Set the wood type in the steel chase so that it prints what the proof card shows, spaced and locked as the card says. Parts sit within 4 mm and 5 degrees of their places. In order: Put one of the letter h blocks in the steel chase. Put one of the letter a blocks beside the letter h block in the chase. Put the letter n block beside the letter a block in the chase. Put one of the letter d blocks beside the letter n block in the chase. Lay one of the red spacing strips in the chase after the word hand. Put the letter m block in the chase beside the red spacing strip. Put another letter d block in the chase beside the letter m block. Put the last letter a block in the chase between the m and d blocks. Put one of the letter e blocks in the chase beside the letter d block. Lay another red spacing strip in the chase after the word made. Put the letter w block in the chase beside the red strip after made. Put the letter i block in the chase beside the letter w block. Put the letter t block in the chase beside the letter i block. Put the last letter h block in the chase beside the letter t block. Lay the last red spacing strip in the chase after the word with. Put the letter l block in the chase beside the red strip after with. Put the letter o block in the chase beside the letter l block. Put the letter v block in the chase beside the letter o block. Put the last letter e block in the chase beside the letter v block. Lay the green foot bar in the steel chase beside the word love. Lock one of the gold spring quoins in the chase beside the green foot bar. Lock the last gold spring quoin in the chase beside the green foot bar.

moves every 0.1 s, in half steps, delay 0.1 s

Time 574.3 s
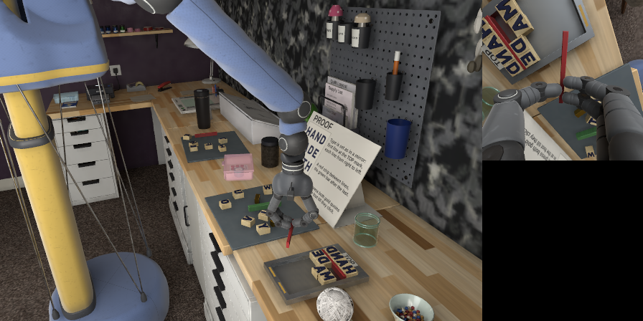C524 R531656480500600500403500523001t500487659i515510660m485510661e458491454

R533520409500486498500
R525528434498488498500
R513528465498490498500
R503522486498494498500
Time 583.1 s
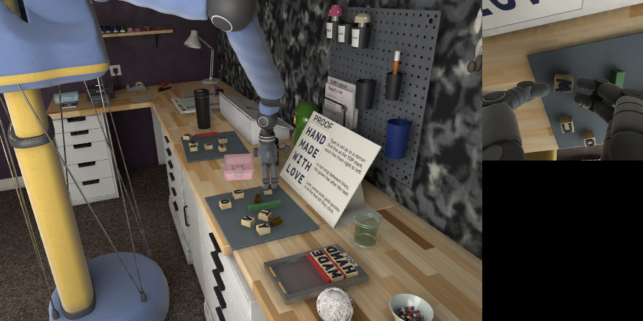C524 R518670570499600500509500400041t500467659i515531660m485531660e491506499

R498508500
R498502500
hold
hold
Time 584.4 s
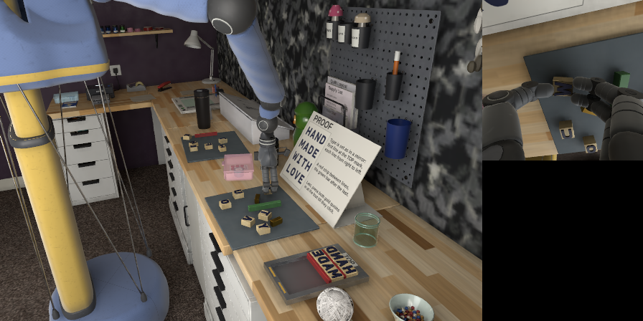C524 R518672570500600500509500400028t500474658i515525660m485525659e491507499

Rt500505498i500496499m500496499
hold
R498496502t500506498i500495499m500495499
Rt500507497
Ri500494498m500494498
Rt500508497i500493498
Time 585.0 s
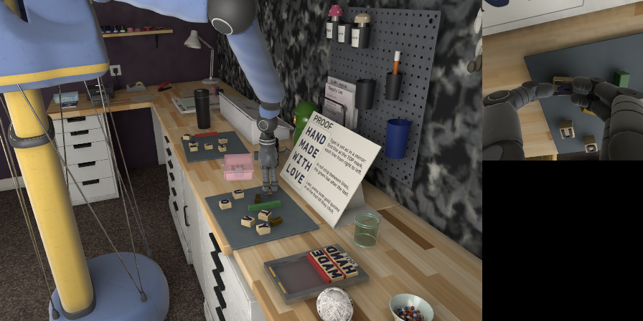C524 R518672570500600500509500400028t500474658i515525660m485525660e491507499

hold
hold
R498480500
R498462496
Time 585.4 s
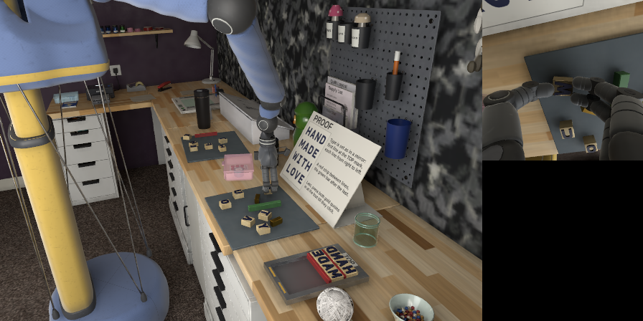C524 R518670570500600500509500400028t500475659i515525660m485525660e491506499

R502448476
R506444447500502500500t500509496i500493497m500493498e480462451
R511458415500508500500
R518474390500516500500
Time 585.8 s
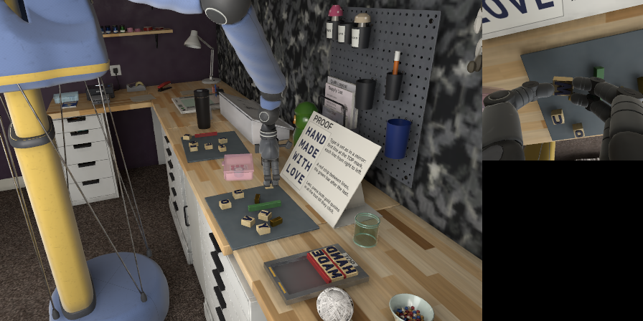C524 R520661562500600500508500400027t500475659i515525660m485525660e488500491

R518482376500528500500
R520482372500536500500
R518484372500540500500e451484436
R516488372500542500500e453484443
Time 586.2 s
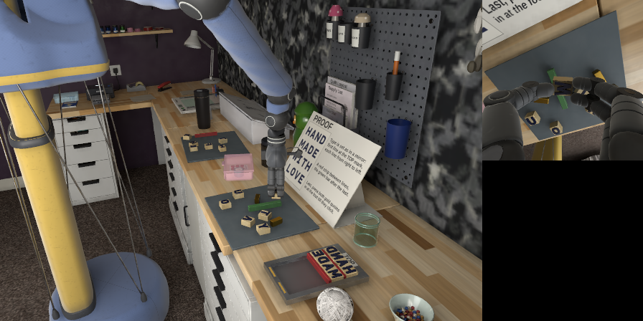C524 R525657530500600500481500402027t500475659i515525660m485525660e474494470

R516488376498540500500
R517490378498540500500
R516492376500540498500
R514492373500540498500
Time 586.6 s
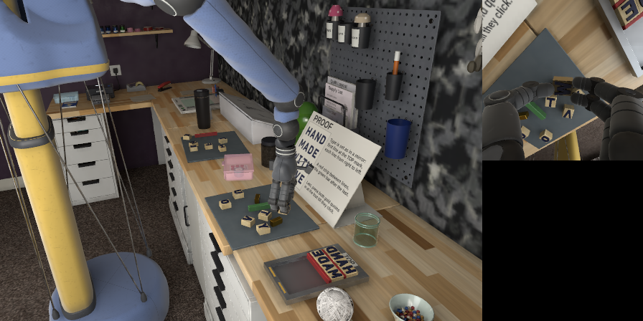C524 R529656503500600500452500413027t500475659i515525660m485525660e463492459

R514494375498540500500
R517494378498540500500
R516496376498542498500e491500491
R520498376498542498500
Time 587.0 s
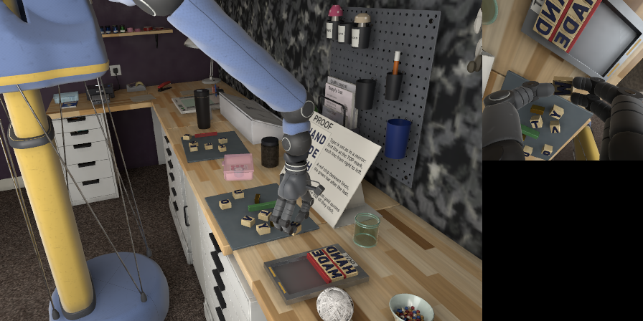C524 R532655478499600500430500429027t500475659i515525660m485525660e458492454

R521500378500540498500
R517506380500538498500
R514516401498534498500
R510524427498530500500
